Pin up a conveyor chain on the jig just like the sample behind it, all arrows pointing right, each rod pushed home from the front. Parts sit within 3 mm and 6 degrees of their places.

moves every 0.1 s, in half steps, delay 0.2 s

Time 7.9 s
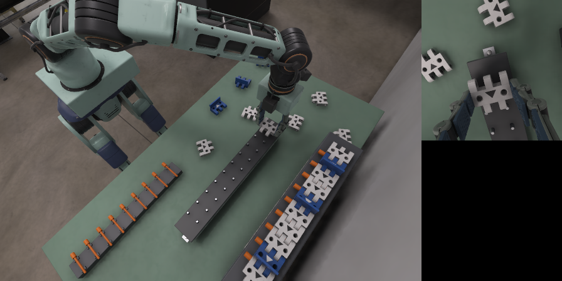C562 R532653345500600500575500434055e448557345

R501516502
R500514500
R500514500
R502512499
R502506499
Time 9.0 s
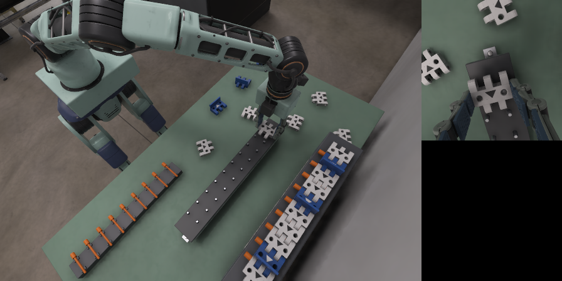C562 R532658345500600500575500434056e449559344

R500498500
hold
hold
hold
R494478502
R488460507500502500504
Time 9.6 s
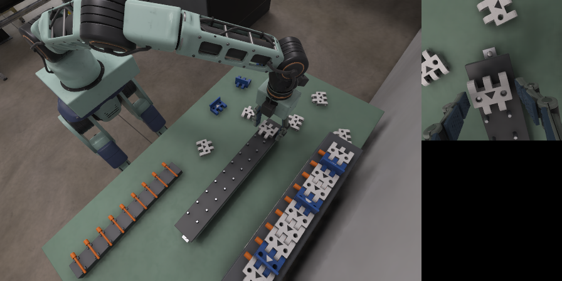C562 R532658345500600500575500434072e449560344

R468464527500514500500
R452480546500528500500
R445490549500548500500
R445496547501566502500
R448502547501574502500e475454524
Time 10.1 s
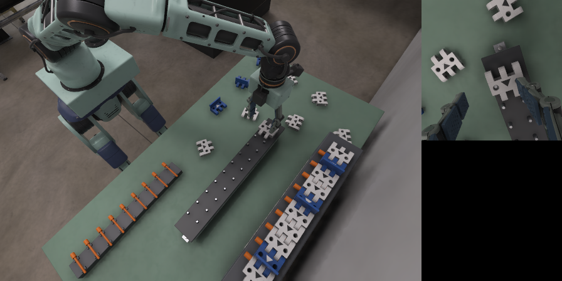C562 R525652351501600500567499426076e444549346

R451506547501574502500
R448508544501574502500
R447508545500576500500
R449510546500576500500
R453510548501574502500
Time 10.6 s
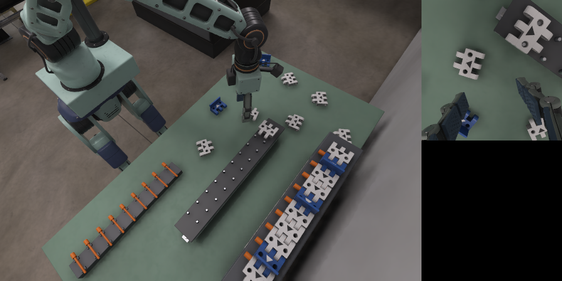C562 R511652364501600500506500400076e437536354

R451514547501574502500
R447516545500570500500
R448518544500552500500
R453522541501532502500
R471528524501514502500
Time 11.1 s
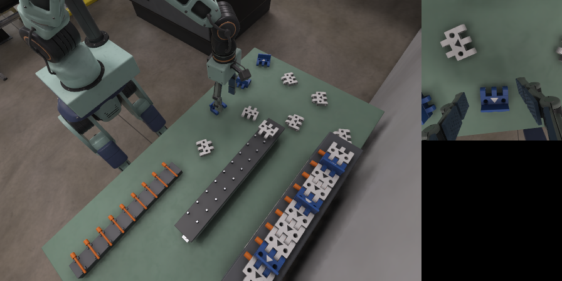C562 R497656377501600499440500420076e433526367

R487530510
R496522501
R500510500
hold
hold
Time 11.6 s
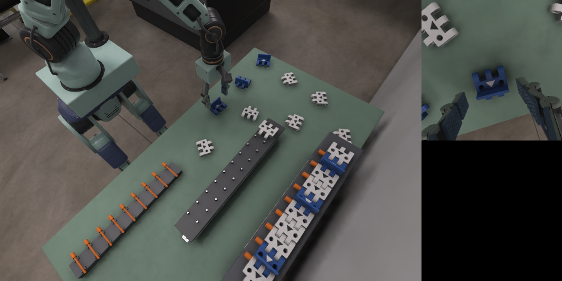C562 R490663383500600499428500430076e434526371

hold
R500512500
R500524500
R498532501
R498532501
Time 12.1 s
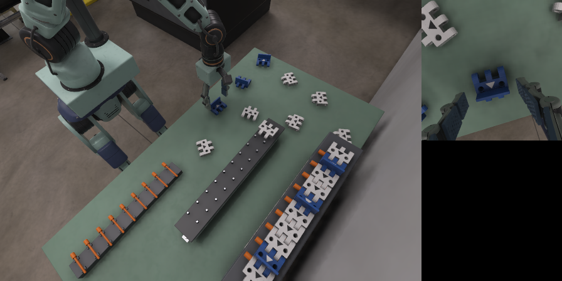C562 R490665383500600499429500430076e435527371

R498530501
R500526500500500500468
R500516500
R502508499
hold
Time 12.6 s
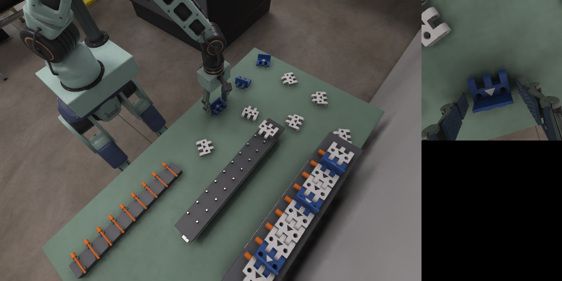C562 R490673383500600499429499430074e440531371

hold
hold
R504474495e484488489
R509450486499496498500
R526438468500482497500
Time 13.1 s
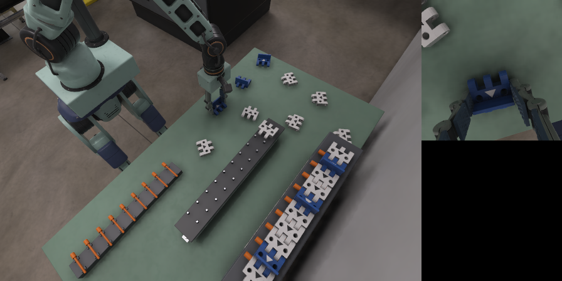C562 R490673383500600499429499430055e440532371

R541444454501464502500
R546456445501446502500
R545470443500432500500
R545478441500424500500
R545482441500424500500
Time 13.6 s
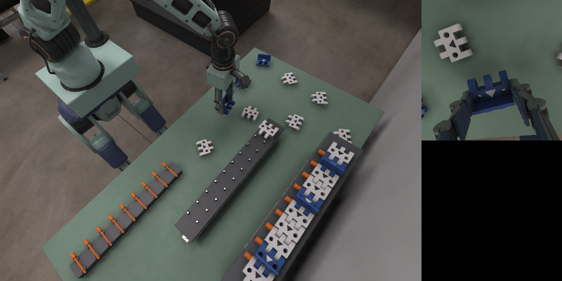C562 R499658372500600500455500411055e434529363

R544482442499424498500
R542482443499424498500
R543480445500424500500e507538452
R543482445500426500500e508542454
R547484442499428498500
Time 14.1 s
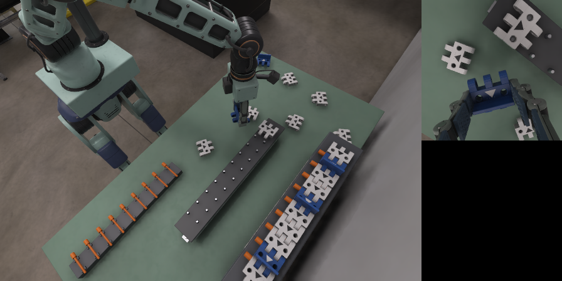C562 R511653356500600500526500403055e436537350

R548486444499434498500
R543490445500454500500
R537498452499476498500
R520514473499490498500
R508524491
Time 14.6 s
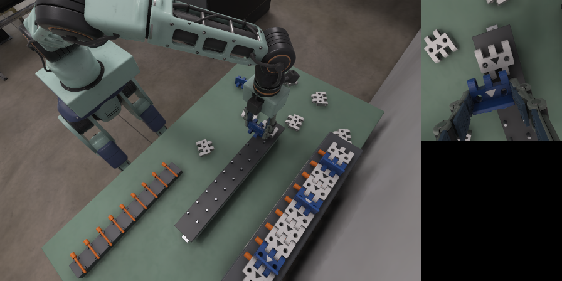C562 R523649340500600501573501432055e440550340

R502520499
R500508500
R500502500
hold
hold
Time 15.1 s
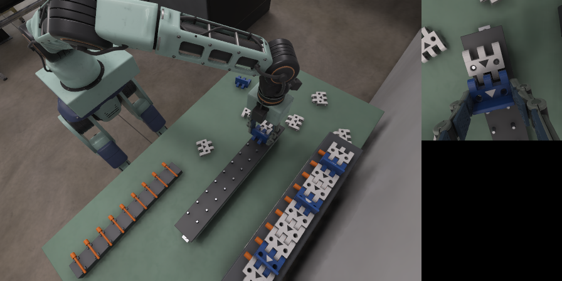C562 R525653338500600500575500434055e442554339

hold
R500504500
R502506499
R502508499
R499506498
R496504501
R496502501
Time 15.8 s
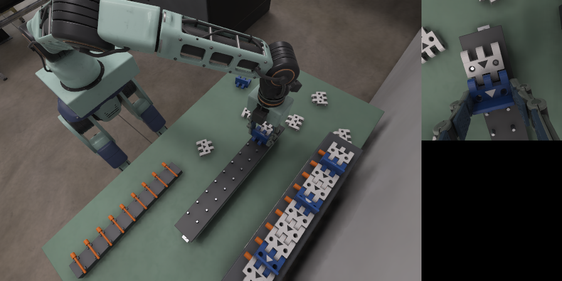C562 R525655337500600500575500434055e442555339

R498506501
R502510499
R503514498
R502516499
R499512498
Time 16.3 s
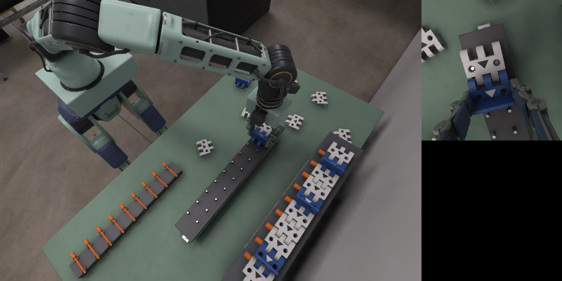C562 R525656337500600500575500434055e442555339

hold
hold
R500502497500500500517
hold
hold
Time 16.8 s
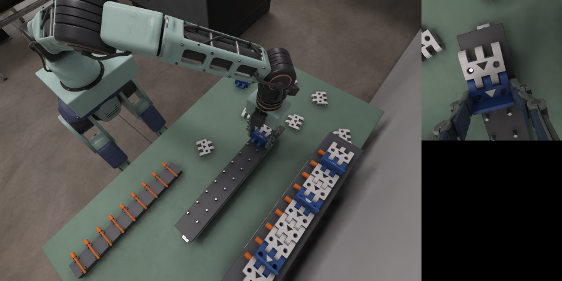C562 R525658337501600500575500434055e443556339

hold
hold
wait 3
R498476501
R496452501
R492446503
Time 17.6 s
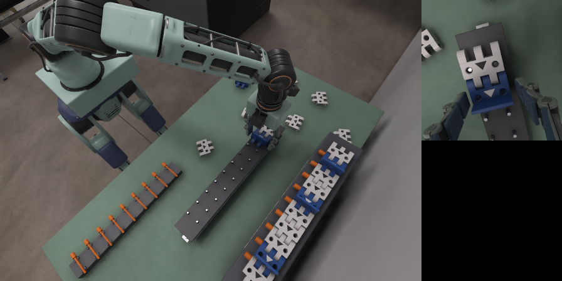C562 R525658337501600500575500434072e443556339

R490456507
R484470515
R477482522
R472490526e480478497
R472496526e480480497
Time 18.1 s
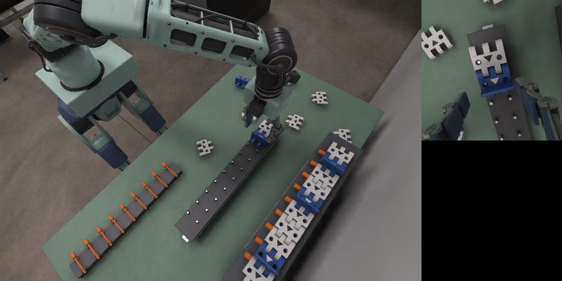C562 R522647339501600500575499434072e439548340

R482500516
hold
hold
hold
hold
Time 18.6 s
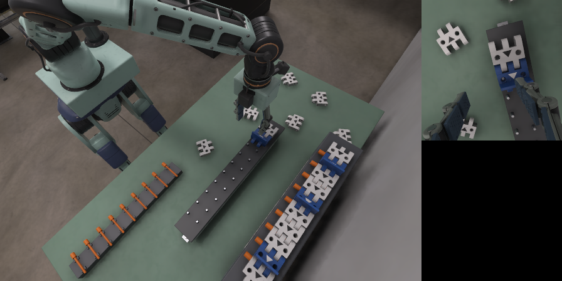C562 R517646344501600500575499434072e435544340

B502503500
B507508500
B512514500
B516520500
B519525500
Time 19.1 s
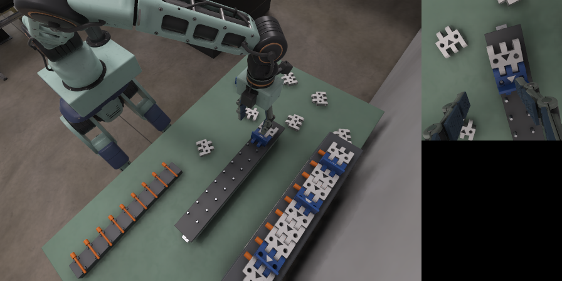C562 R520646344501600500575500434072e437544340

B523528500
B526531499
B528534499
B528535499
B528535500
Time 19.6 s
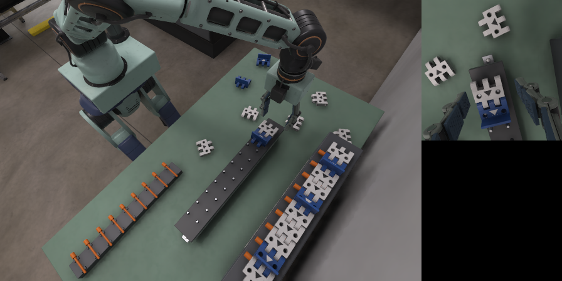C562 R539646347501600500575500434072e455544343

B527535500
B526532500
B524529499
B521526499
B517522500
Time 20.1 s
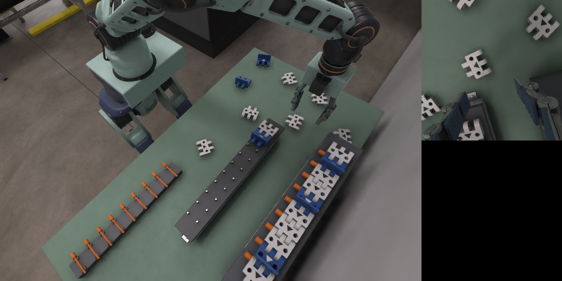C562 R563646351501600500575500434072e479544347

B513516500
B509511500
hold
hold
hold
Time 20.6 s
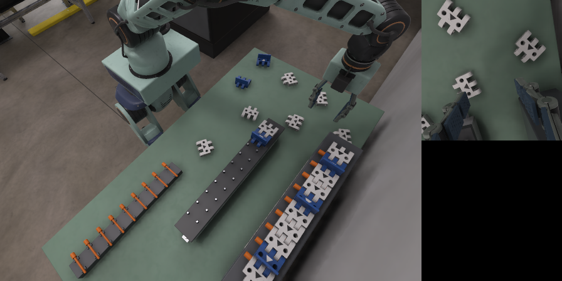C562 R575646353500600500575500434072e492544349

hold
hold
R501488504
R503478510500502500504
R513490530500512500500
